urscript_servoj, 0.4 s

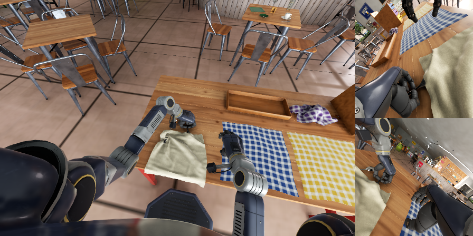R joints 25 -32 -25 128 4 -41 -19, 393 -135 97, 37 5 -93, 92 13 38, 49, tips 15 15 125, 21 79 125, 4 79 125, -13 79 122, -28 82 109. L joints 11 30 -31 68 47 -74 -60, 512 38 -4, 0 0 -100, -27 96 0, 0, tips 18 -37 106, 20 -54 107, 6 -43 70, -10 -40 62, -21 -39 57. Torso joints 590. Base. Head 12 54. Camera 103 15 661, 57 12 -81, 20 -98 0
servoj([0.4284, -0.5525, -0.4364, 2.2274, 0.0636, -0.7127, -0.3379]) # right
rq_move(124) # right
set_thumb([0.015, 0.015, 0.125]) # right
set_index([0.021, 0.079, 0.125]) # right
set_middle([0.004, 0.079, 0.125]) # right
set_ring([-0.013, 0.079, 0.122]) # right
set_little([-0.028, 0.082, 0.109]) # right
servoj([0.1928, 0.5287, -0.5417, 1.1834, 0.8146, -1.2953, -1.0430]) # left
rq_move(255) # left
set_thumb([0.018, -0.037, 0.106]) # left
set_index([0.020, -0.054, 0.107]) # left
set_middle([0.006, -0.043, 0.070]) # left
set_ring([-0.010, -0.040, 0.062]) # left
set_little([-0.021, -0.039, 0.057]) # left
set_torso([0.590])
set_base([0.000, 0.000, 0.0000])
set_head([0.2011, 0.9493])

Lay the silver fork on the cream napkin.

set_ring([-0.013, 0.080, 0.122]) # right
servoj([0.1881, 0.5559, -0.5355, 1.1685, 0.8234, -1.3063, -1.0402]) # left
set_thumb([0.018, -0.042, 0.104]) # left
set_index([0.020, -0.049, 0.105]) # left
set_middle([0.006, -0.043, 0.069]) # left
set_ring([-0.010, -0.042, 0.060]) # left
set_little([-0.021, -0.040, 0.055]) # left
set_base([0.000, 0.000, -0.0001])
set_head([0.1987, 0.9490])
